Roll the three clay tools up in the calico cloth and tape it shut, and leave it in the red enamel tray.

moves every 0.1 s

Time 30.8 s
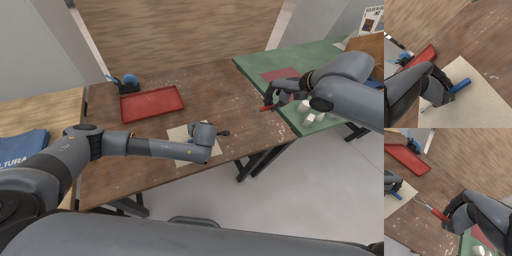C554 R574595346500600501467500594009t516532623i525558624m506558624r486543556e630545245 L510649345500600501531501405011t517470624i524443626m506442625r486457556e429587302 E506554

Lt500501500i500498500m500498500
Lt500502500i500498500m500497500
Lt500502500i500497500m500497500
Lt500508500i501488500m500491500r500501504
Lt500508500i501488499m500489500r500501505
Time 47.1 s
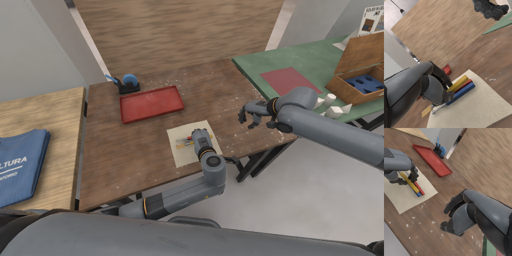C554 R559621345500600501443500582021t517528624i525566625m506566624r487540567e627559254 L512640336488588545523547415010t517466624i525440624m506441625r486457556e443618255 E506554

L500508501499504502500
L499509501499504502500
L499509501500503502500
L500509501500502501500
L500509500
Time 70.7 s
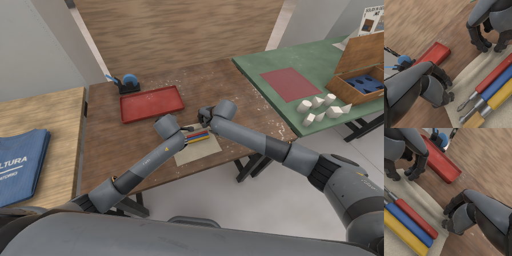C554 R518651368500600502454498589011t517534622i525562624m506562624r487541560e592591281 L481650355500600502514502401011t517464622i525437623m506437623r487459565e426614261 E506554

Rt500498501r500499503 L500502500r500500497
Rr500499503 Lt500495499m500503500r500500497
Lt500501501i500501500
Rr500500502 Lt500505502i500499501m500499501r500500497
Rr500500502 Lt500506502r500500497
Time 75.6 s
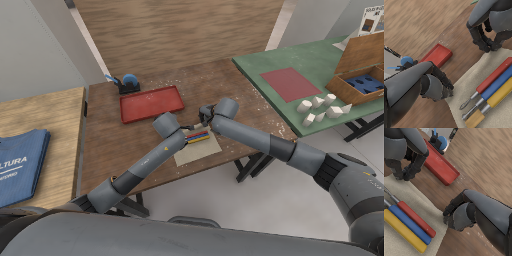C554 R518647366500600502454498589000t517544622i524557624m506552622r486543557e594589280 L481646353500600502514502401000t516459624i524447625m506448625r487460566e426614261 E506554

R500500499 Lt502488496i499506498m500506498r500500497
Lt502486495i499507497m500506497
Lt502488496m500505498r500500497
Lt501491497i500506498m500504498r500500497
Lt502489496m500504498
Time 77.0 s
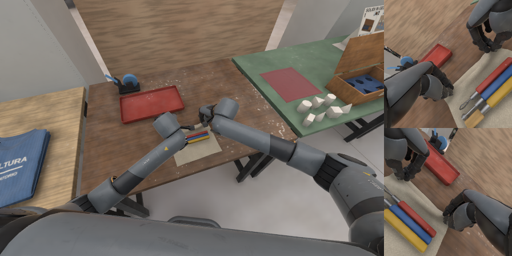C554 R518647366500600502454498589000t517544622i524557624m506551622r486543557e594589280 L481646353500600502514502401000t516457624i524447625m506449625r487458559e426614261 E506554

Lt501494498
Lt501493497i500505498m500503498
Lr500500499
Lt501491497
Lt502487496i499507498m500505498r500499498
Lt502486495i499507497r500499498
Lt502490497i500506498m500504499r500499498
Lt501494498i500504498m500502499
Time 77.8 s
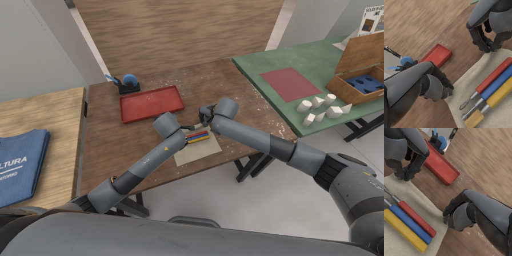C554 R518647366500600502454498589000t517544622i524557624m506551622r486543557e594589280 L481646353500600502514502401000t516457623i524448625m506450624r487458559e426614261 E506554

Lr500500501
Lr500501502
Lt501492497
Li500505498m500503498
Lt502491497r500500499
Lt502490497i499506498m500504498
Lt502489496i499507498r500499498
Li499506498r500499498
Lt501493497i500505498m500503498r500499499
Lt501493498m500503499
Lt501491497i500506498m500503498r500500501
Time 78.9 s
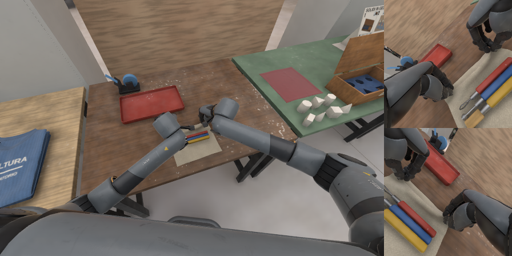C554 R518647366500600502454498589000t517544622i524557624m506551622r486543557e594589280 L481646353500600502514502401000t516457623i524447625m506450624r487458558e426614261 E506554

Lt502489496i499507498m500504498
Lt501491497i500505498m500503498r500501500
Lt501492498m500503499
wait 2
Lt501495498i500504499m500502499r500500501
Lt501496498r500500503
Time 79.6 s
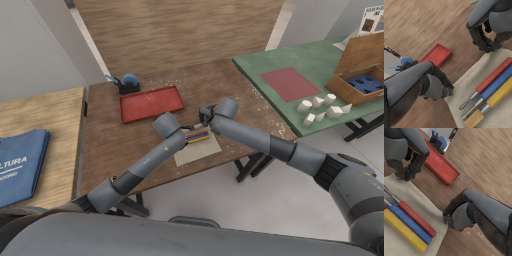C554 R518647366500600502454498589000t517544622i524557624m506551622r486543557e594589280 L481646353500600502514502401000t516457624i524447625m506449625r487459559e426614261 E506554

Li500504499r500501504
Lt501494498
Lt501492497i500505498m500503498r500500501
Lt501491497i500506498r500499498
hold
Lt502490497m500504498r500499498
Lt502491497r500500498
Lm500503499
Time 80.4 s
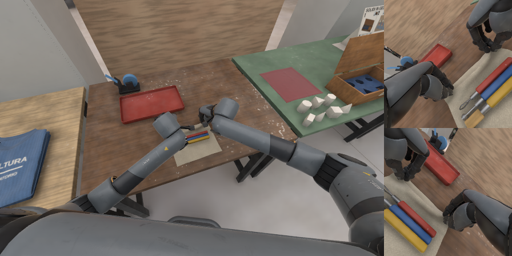C554 R518647366500600502454498589000t517544622i524557624m506551622r486543557e594589280 L481646353500600502514502401000t516457623i524447625m506450624r487458559e426614261 E506554

Lt501493498i500505498
Lr500500501
Lt501494498m500502499
Lt501495498i500504499r500500502
hold
Lt501494498r500500502
Lt501492498i500505498m500503499r500500501
Lr500500499
Lt501493498m500502499r500500499
Lt501497499i500503499m500501499r500501500
Lr500501502
R500499500 L500499500t501496499r500501503
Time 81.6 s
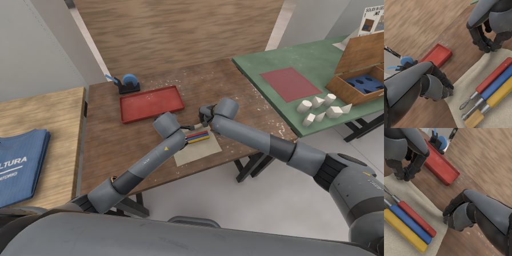C554 R518647366500600502454498589000t517544622i524557624m506551622r486543557e594589280 L481646353500600502514502401000t516458624i524447625m506449624r487459562e426614261 E506554

R501496499 L500497499t501494498i500504498m500502499r500500502
R502494498 L500494498
R502494498 L500494497
R502494497 L500494497t501492497i500505498m500503498r500500499
R502494496 L500493496i499506498r500499498
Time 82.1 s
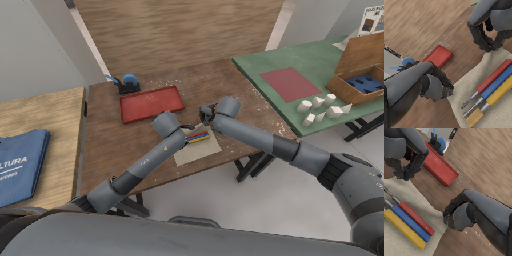C554 R519644365500600502454498589000t517544622i524557624m506551622r486543557e596588280 L481643352500600502514502401000t516457623i524447625m506450624r487459563e426614261 E506554

R502494495 L500493495t501491497m500504498r500500497
R502494494 L500494495t502490497i499507498r500500497
R503495494 L501494494r500500497
R503496494 L501495494t501493498i500506498m500503499r500499498
R502497493 L502497493t501496498i500504498m500502499r500499500
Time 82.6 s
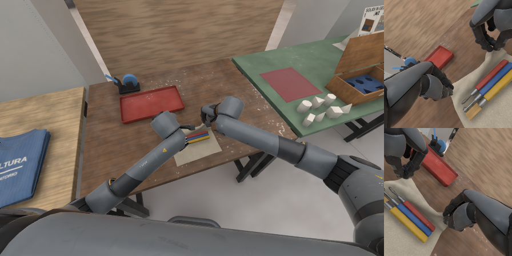C554 R520641361500600502454498589000t517544622i524557624m506551622r486543557e599587278 L481640349500600502514502401000t516457624i524447625m506450624r487459559e426614259 E506554

R502497493 L501498493t501496499i500504499r500500502
R502497494 L501499493t501495498r500501503
R502498495 L502499493t501491497i500506498m500503498
R502498496 L502499495t501495498i500504498m500502499r500500501
R501499498 Lt501494498i500504498
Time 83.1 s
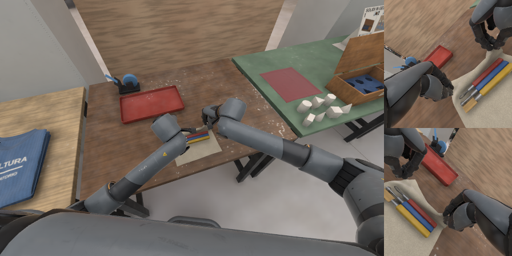C554 R522640359500600502454498589000t517544622i524557624m506551622r486543557e601587276 L482639346500600502514502401000t516457623i524447625m506450624r487459562e426614257 E506554

Lt501493498i500505498m500503499
Lt502490497i499506498m500504498r500500499
Lr500499498
Lt501493498i500505499m500502499
Lt501495498r500500499
Lt501496498i500504498m500501499r500501501
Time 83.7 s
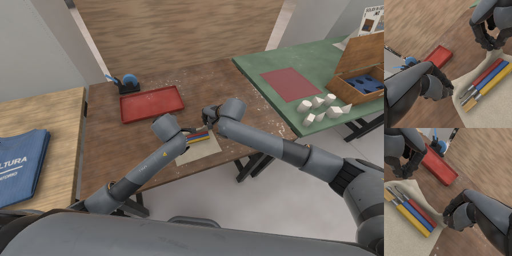C554 R522640359500600502454498589000t517544622i524556624m506551622r486543557e601587276 L482639346500600502514502401000t516457624i524447626m506450624r487458560e426614257 E506554

Lt501497499m500501500r500501503
Lt501494498i500504498m500502499
Rt501507497 Lt502489496i499507498m500504498r500499500
Li499506498r500499498
Lt501491497r500500497
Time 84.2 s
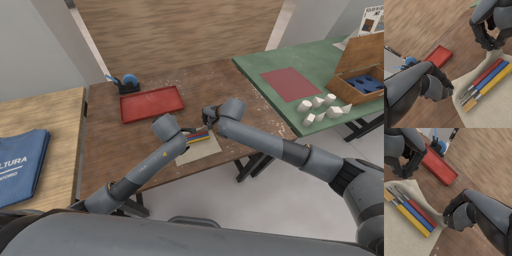C554 R522640359500600502454498589000t517544621i524556624m506551622r486543557e601587276 L482639346500600502514502401000t517457623i524447625m506450624r487458561e426614257 E506554

Lr500500498
hold
hold
Lr500500499
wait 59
Rt501506498
hold
hold
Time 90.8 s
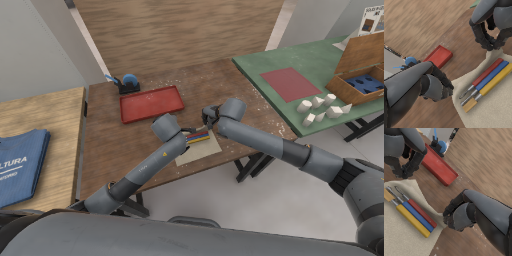C554 R522640359500600502454498589000t517545621i524555624m506551622r486543557e601587276 L482639346500600502514502401000t516457623i524448625m506450624r487458558e426614257 E506554

L500501504500501500500t501494498i500504499m500501499r500500501
L500502509t501504500i501493501m500492501r500501504
L500503512500502500500t501514501i501486500m500484502r500501506
L500505512t501518501i502483500m500480502r500501506
L500507510500502500500t500517500i501487499m500486500r500500505
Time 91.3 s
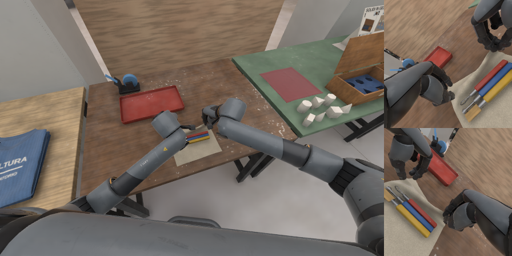C554 R522640358500600502454498589000t517545621i524555624m506551622r486543557e601587276 L482641351500600501512501401020t517470624i525434625m506433626r487460565e426614260 E506554

L500509509500503499500r500500503
L500511507
L500511505500502500500
L501510503
L500510502500502500500
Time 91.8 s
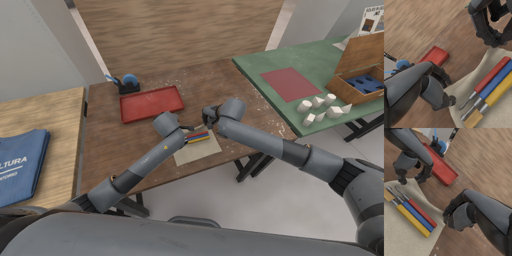C554 R522640358500600502454498589000t517545621i524555624m506551622r486543557e601587276 L482647354500600501508501400031t517477623i526430625m506430625r487460567e426614261 E506554

L501508501e496499500
L500506500
L500505500
L500505500
L501504499
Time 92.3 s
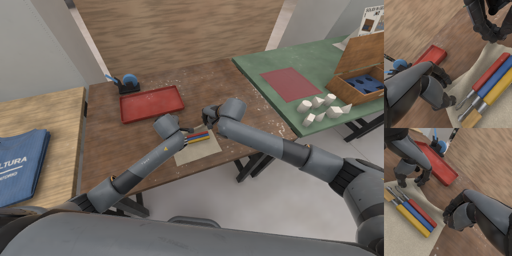C554 R522640359500600502454498589000t517545621i524555624m506551622r486543557e601587276 L483650354500600501507501400031t517477623i526430625m506430625r487460567e425613261 E506554

L501503499
L500503500
L500503500500500500500
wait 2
Lt500498500i500501500m500501500
Lt501492499i500504499m500504499r500500498
Lt501486497i500506499m500507498r500500497
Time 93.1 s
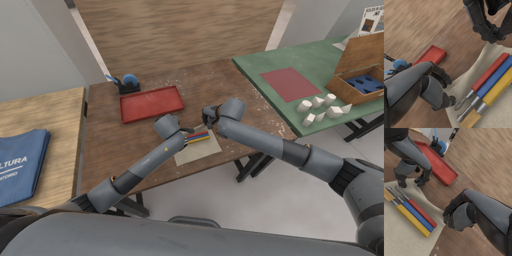C554 R522640359500600502454498589000t517545621i524555624m506551622r486543557e601587276 L483650354501600501507501400029t516476623i526431624m506431624r487460567e425613261 E506554

L499503500t502484497i499507499m500507498
Lr500500497
Lt500496500r500500497
Lt499502501m500501500
Lt499505502m500500501r500500497
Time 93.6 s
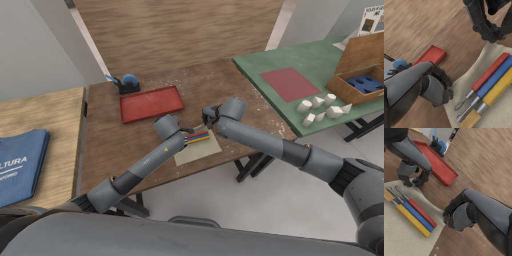C554 R522640359500600502454498589000t517545621i524555624m506551622r486543557e601587276 L483651354501600502507502400008t518462621i525437623m506438622r487459562e425613261 E506554

Lt499505502i500499501
Lt500504501r500499498
Lt500504501m500500501r500499500
Lr500500501
Lt500504501m500499501r500500503
Lt500505501i500498501m500498501r500501505
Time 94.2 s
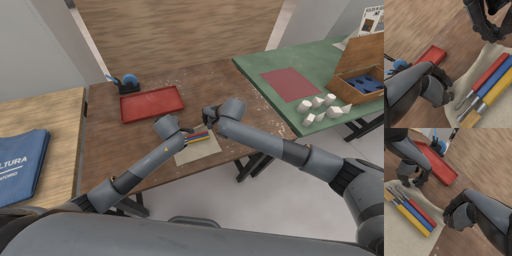C554 R522640359500600502454498589000t517545621i524555624m506551622r486543557e601587276 L483650354501600502507502400013t517466622i525437624m506437624r487459561e425613261 E506554

Lt499505501i500497501m500497501r500501506
R500500500 Lt499505501
Lt499505501i500497500m500497500
Lt499505501i500497500m500497500
Lt500501501i500501500m500501500
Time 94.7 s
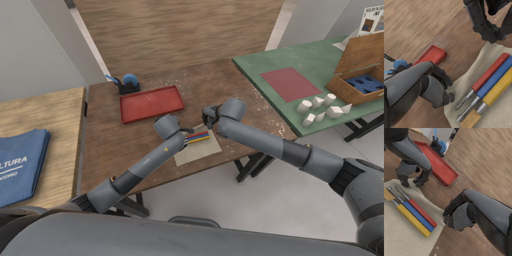C554 R522640359500600502454498589000t517545621i524555624m506551622r486543557e601587276 L483650355501600502507502400018t517469623i525435624m506435624r487460567e425613261 E506554

Lt500497500
Lt501491498i500506499m500506499r500500497
Lt501486496i499507498m500508497
Lm500506498r500500497
Lt500495498m500503499r500500497
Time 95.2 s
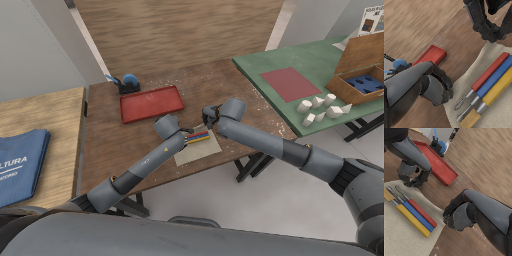C554 R522640358500600502454498589000t517545621i524555624m506551622r486543557e601587276 L483651354501600501507501400000t518458620i525442623m506442622r487460564e425613261 E506554

Lt500502501i500500501m500499501r500500497
Lt499505502i500498501m500498501r500500497
Lt499506502m500498501r500500497
Li500498501r500499498
Lt500504501i500498501m500499501r500499500
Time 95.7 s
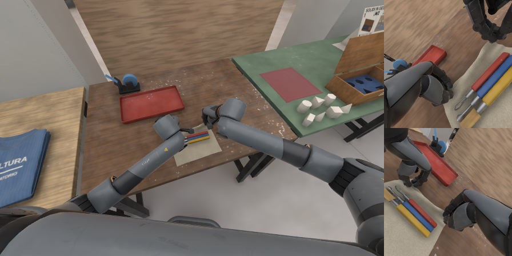C554 R522640359500600502454498589000t517545621i524555624m506551622r486543557e601587276 L483651354501600502507502400004t517462622i525442623m506441623r487459559e425613261 E506554

Lr500499502
Lt500498500i500500501m500501500
Lt501495499i500501500m500503499r500499499
Lr500499497
hold
Lt500501500r500499498
Lt499503501i500499501m500499501
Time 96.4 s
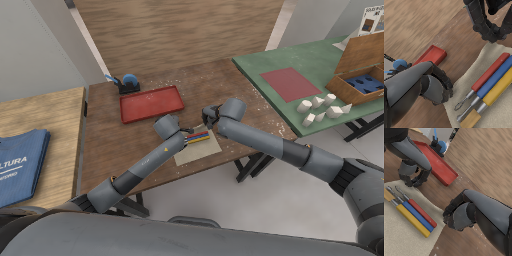C554 R522640358500600502454498589000t517545621i524555624m506551622r486543557e601587276 L483651354501600502507502400000t518459621i524443623m506443623r487458558e425613261 E506554

Lr500501501
Lt500497500i500501500m500501500r500501502
Lt501490497i500505498m500505498r500501501
Lr500499499
Lt501494498i500503499r500499498
Lt501497499m500501500
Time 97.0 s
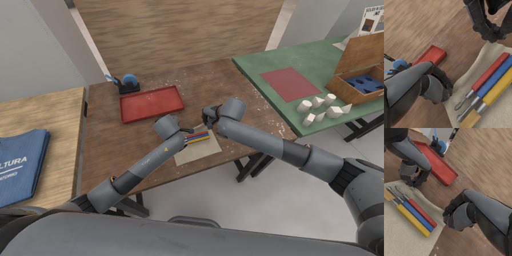C554 R522640358500600502454498589000t517545621i524555624m506551622r486543557e601587276 L483651354501600502507502400000t517456621i524444623m506447622r486457558e425613261 E506554

Lt500498500i500502500
Lt500497499
Lt502489495i499507498m500505498
Lt503481491i499511496m500509496
Li499511496
hold
Lt503484492m500506497r500500499
Li499512495
hold
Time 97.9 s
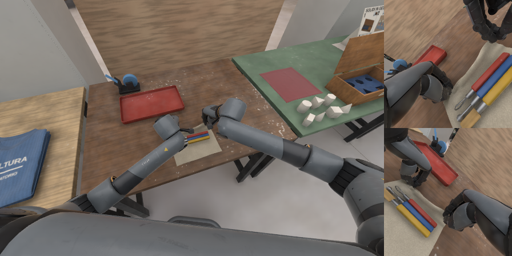C554 R522640359500600502454498589000t517545621i524555624m506551622r486543557e601587276 L483650354501600502507502400000t517452620i524445624m506450621r486457556e425613261 E506554

hold
L500500500
L499498500m500507497
L499496500
L499494500t503483492
L500492498
